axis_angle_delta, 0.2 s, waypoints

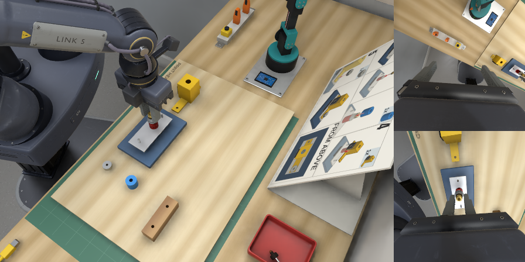R 405 -120 858, 0 0 -100, 91 -42 0, 21. L 512 253 1021, 0 0 -100, 0 -100 0, 110. Base. Camera 604 -531 1459, -12 53 -84, 98 19 -2

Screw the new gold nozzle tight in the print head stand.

right position: 0.0 0.0 0.0; rotation: 0.00 0.00 1.00 28.0
left position: 0.0 0.0 0.0
base: 0.0 0.0 0.0
